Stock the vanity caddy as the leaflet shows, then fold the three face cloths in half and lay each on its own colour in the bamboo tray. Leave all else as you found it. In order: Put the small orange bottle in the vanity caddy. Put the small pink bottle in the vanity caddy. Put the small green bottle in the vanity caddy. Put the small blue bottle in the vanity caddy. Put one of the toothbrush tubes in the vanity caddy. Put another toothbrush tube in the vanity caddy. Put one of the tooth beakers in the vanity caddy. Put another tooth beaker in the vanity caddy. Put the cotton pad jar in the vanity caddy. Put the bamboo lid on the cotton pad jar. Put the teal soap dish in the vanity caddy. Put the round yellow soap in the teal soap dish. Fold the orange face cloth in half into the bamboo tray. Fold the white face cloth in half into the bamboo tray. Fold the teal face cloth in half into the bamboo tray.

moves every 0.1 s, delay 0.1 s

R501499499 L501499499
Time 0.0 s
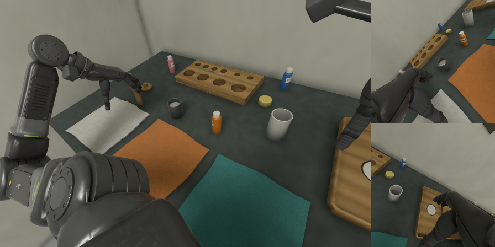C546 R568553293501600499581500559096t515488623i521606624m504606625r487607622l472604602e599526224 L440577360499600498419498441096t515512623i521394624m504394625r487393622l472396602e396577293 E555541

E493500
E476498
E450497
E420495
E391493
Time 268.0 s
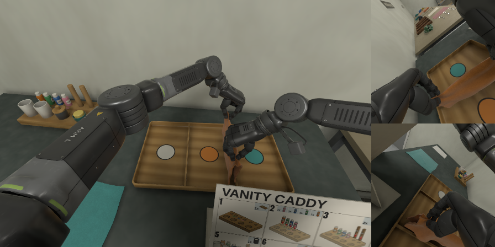C545 R540611327497600502400497506000t516532624i522548625m506545624r490543556l478542551e615535274 L548610373500600499400500505001t516471624i523455624m507454625r490457556l478458551e467560323 E514543

hold
Re498496501
hold
hold
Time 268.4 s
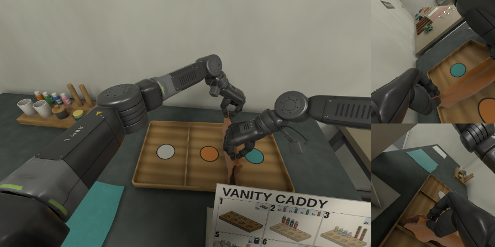C545 R540610327497600502400497506000t516532624i522548625m506545624r490543556l478542551e614532274 L548609373500600499400500505001t516471624i523455624m507454625r490457556l478458551e467560323 E514543

hold
hold
hold
R499503499 L499503499
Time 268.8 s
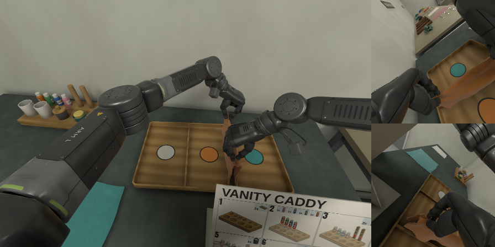C545 R540611327497600502400497506000t516532624i522548625m506545624r490543556l478542551e614533274 L548610373500600499400500505001t516471624i523455624m507454625r490457556l478458551e467560323 E514543

R498508499e501512503 L499508500
R497513499500500499500e500516504 L497514501500500499500
R494515500500500498500 L495515501
R488514499499500497500 L487515500500500498500
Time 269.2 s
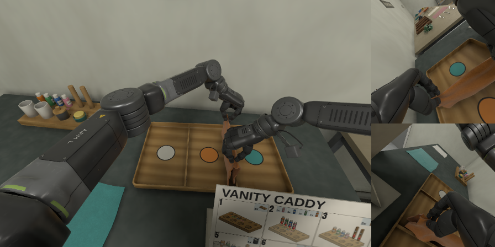C545 R539615327498600502400498506000t516532624i522548625m506545624r490543556l478542551e614537276 L547614373501600499400501505001t516471624i523455624m507454625r490457556l478458551e467563323 E514543

R482509500500500496500 L482508500500500496500
R480508499500500495500 L478508500500500495500
R480509500500500494500 L480507501500500494500
R482510500500500494500 L481509501500500494500
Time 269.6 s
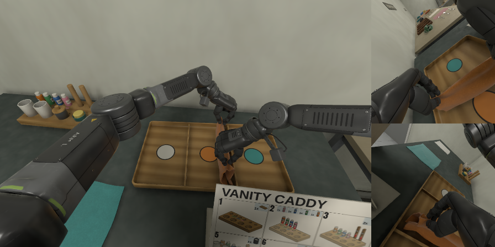C545 R533619327504600501400504506000t515532624i522547625m506545624r490543556l478542551e607536281 L541618373506600499400506505001t516471624i523455624m507454625r490457556l478458551e457568323 E514543

R483511500500500494500 L482510501499500493500
R484512500500500494500e474494515 L482511500499500493500
R483512500500500494500 L482511500500500494500
R483512500500500493500i497486493 L483511499500500494500
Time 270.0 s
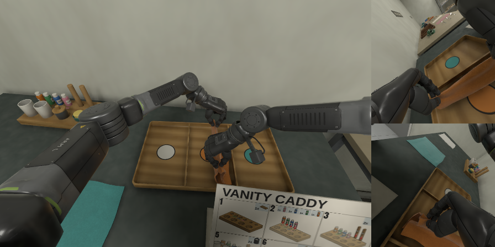C545 R527625328513599501401513506000t515531624i522547625m506545624r490543556l478542551e596534288 L534623374515599498401515505001t516471624i523455624m507454625r490457556l478458551e449574321 E514543

R484513500500500494500 L483512500500500494500
R487509500500500495500e483506509 L487508500500500495500
R492506500500500497500e490508506 L491505500500500496500e493505499
R496503499500500498500e495506503 L496502499
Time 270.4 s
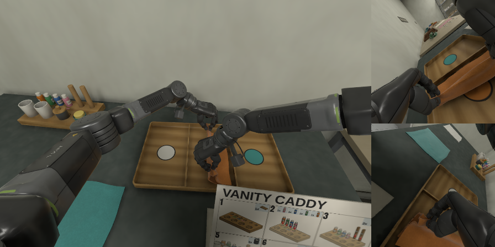C545 R521629328521598500402521506000t516531624i523547625m506545624r490543556l478542551e589535291 L528627374523597498403523505001t516471624i524455624m507454625r490457556l478458551e444578320 E514543

Re498501501
hold
R501500498
hold
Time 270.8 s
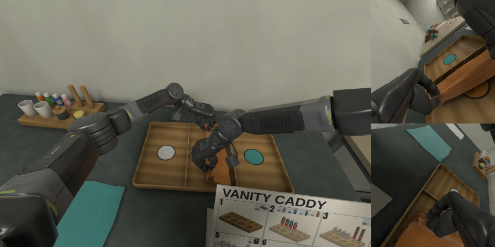C545 R520631328522598500403522506000t516531624i523547625m506545624r490543556l478542551e588536292 L527628374524597498403524505001t516471624i524455624m507454625r490457556l478458551e443578320 E514543

hold
L501499499
R501499498
hold
hold
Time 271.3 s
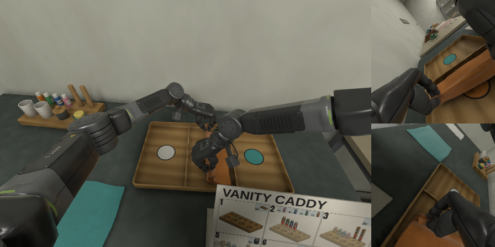C545 R521631328522598500403522506000t516531624i523547625m506545624r490543556l478542551e588536292 L528628374524597498403524505001t516471624i524455624m507454625r490457556l478458551e444578320 E514543

hold
R497502499500500499500 L498501499500501499500
R494504499500500498500e493507504 L495503500500501498500
R490508500500500496500e489511506 L491507500500500497500
R488509500500500495500e486514507 L488510500500500496500
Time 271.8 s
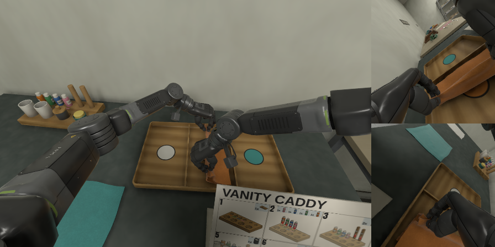C545 R519632328523597500403523506000t516531624i523547625m506545624r490543556l478542551e586537293 L526629374526597497404526506001t516471624i524455624m507454625r490457556l478458551e442580319 E514543

R487510500500500495500e485515507 L488510500499500495500
R488509500500500496500e486515506 L488508500500500495500
R489512498499500496500e488519505 L489512499500500496500i495512494
R489510499500500497500e490519504 L490510500500500496500
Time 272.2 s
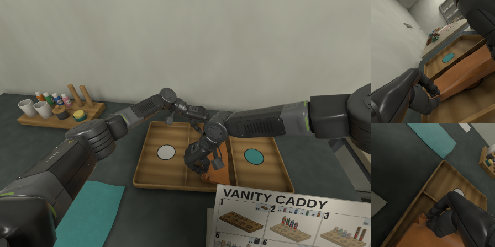C545 R514637328530595499405530506000t516531624i523547624m506545624r490543556l478542551e580544295 L521634375532595497405532505001t516471624i524454624m507454625r490457556l478458551e440584317 E514543

R492510499500500498500e493517503 L492509500t502473490
R494507498e496513502 L494506499500500499500
R497503498500500499500e498507500 L498501499
L500500499
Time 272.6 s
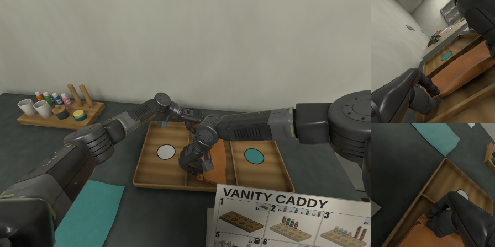C545 R511639328533594499406533506000t515531624i523547624m506544624r490543556l478542551e578548296 L518637375535594496407535505001t516471624i524454624m507454625r490457556l478458551e439586316 E514543

hold
R501502498
hold
Rt503528489i496487494 L500499499500500500500
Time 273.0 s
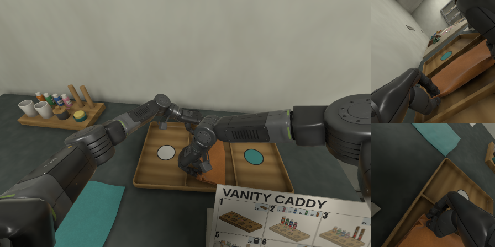C545 R511640329534594499406534506000t516531624i523547624m506544624r490543556l478542551e578549297 L518638375535594496407535505001t516471624i524454624m507454625r490457556l478458551e440586316 E514543

Rt502522493i498493497m500496497r500499501l501499501 Lt501478493i497505497m499506495r500501502l500501501
Rt500510497i501508501m501509500r501496504l501497503 Lt500489498i500493500m499494498r500502506l501502505
Rt499502500i500514501m500517501r500498508l501498507 Lt499497500i501485502m499486500l501503506
Rt499500500i501516501m500517501r500499507 L501499499t499500501i501486501m498486500r500501508l501502507
Ri500512500m500518503r500500505l500500504 Lt498502501i500488500m499489500r500501505l500501504
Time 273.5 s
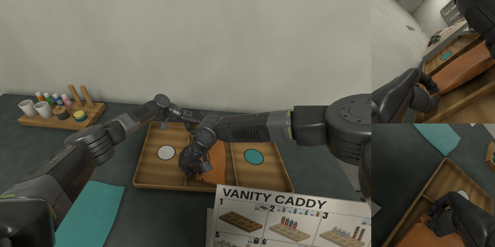C545 R511640329533594499406533506007t515532624i524559625m506550621r490540563l479539557e578549297 L518638375535594496407535505010t516467624i524441626m506441625r490459562l479461557e440586316 E514543

Ri500504500m500519505r500500502l500500502 Li500495500m500495501
Ri500502500m500521505r500500502 Li500499500m500500501l500500501
R496503500500500500500m500522505r500500501l500500501 Lm500502500r500500501
R496503500t500499501m499524506 Li500502500
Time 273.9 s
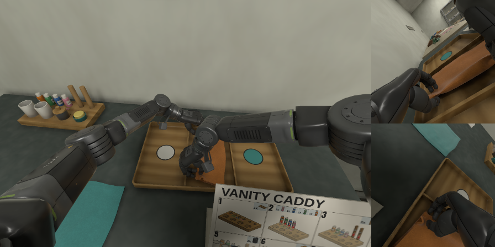C545 R512640329532595499406532506010t515532624i524563625m506552620r490540566l479539559e579549297 L518638375535594496407535505016t515469624i524437625m506437626r490460566l479461559e440586316 E514543

Rm499525507 Li500501500
Ri500499500m499525506
Rm500526506
Rm500527506
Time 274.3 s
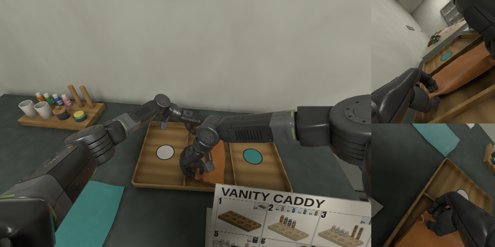C545 R512640329532595500405532506013t515531625i524563625m506557622r490540566l479539559e579549297 L518638375535594496407535505016t515469624i524438625m506438625r490460566l479461559e439586317 E514543

Rm500526506
Rm500526505 L498499501
Rm500526505 L497500501
Rm500526504
Rm500525504 L497499500
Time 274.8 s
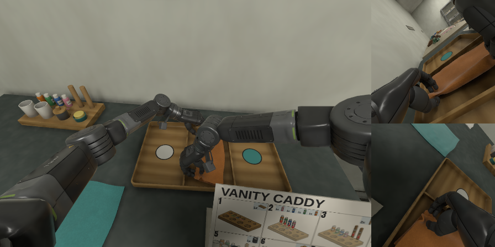C545 R512640329531595500405531506016t515531625i524562625m506562625r490540566l479539559e579549296 L518638376535594496407535505016t515469624i524438625m506438625r490460566l479461559e440586317 E514543

hold
L498499500
hold
R494502499 L498497500
R493496499m500522503e496504501 L497492499
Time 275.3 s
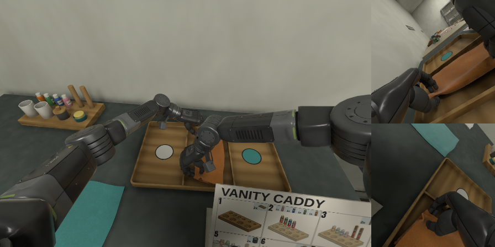C545 R512639329531595500405531506017t515531625i524562625m506565626r490540566l479539559e579549296 L518638376535594496407535505016t515469624i524438625m506438625r490460566l479461559e439586317 E514543

R492488498500500499500m500520503e501503500 L495485499500500501500
R493478498500500502500m501513502e507497498 L495477499500500503500
R496470498500499505500t500503499m500505499e511490497 L497472499501500506500
R498468499500499507500t501508498i500498499m500489496r500500499 L499470499501500508500
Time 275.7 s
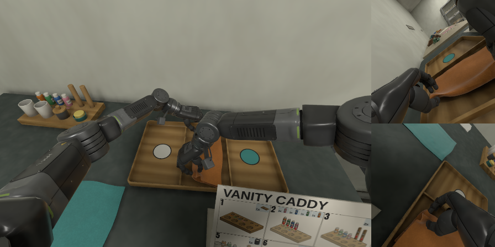C545 R510631328528596500404528506026t515531625i524562625m507583629r490540566l479539559e583548295 L517629375531595497405531505016t514469624i524438625m506438625r490460566l479461559e436581317 E514543

R500469499501500508500t501515495i499494498m499481494r500500497l500500498 L500470499500500508500
R500469500501500508500t502522492i498490497m500478494 L501469499500500508500
R500470500500500508500t499493501i500502501m500498500r500500501l500500501 L500471499501500508500
R499470499500500508500m500499502e513493494 L500470500501500508500
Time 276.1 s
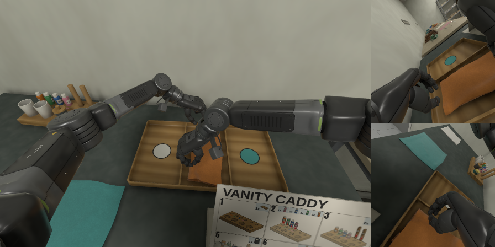C545 R509619328517598501402517506000t516546620i523557624m506562623r490540564l479539558e589544292 L516617375520598497402520505015t514469624i524438625m506438625r490460566l479461559e434573320 E514543

R499470499500500508500t499485504m500500502e512492494 L500470500500500508500
R500470499501500508500 L501470498500500508500
R501471499500500508500 L501471498501500508500
R502470500500500508500 L501470499501500508500e507476506
